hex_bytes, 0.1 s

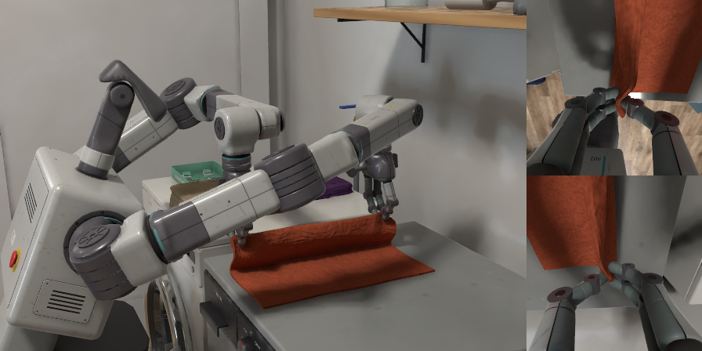R 259 493 1417, 8 100 4, -39 0 92, 0, tips 0 -15 143, 12 0 145, -12 -1 145. L -61 492 1283, 0 100 1, 40 1 -92, 0, tips 0 15 144, 12 -1 146, -12 -1 146. Camera 578, -1 27 96, 100 2 0

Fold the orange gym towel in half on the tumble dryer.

80B75282C800826800FFF8008008008008008008008008007F98B582D800800800FFF800800800800800800800800800
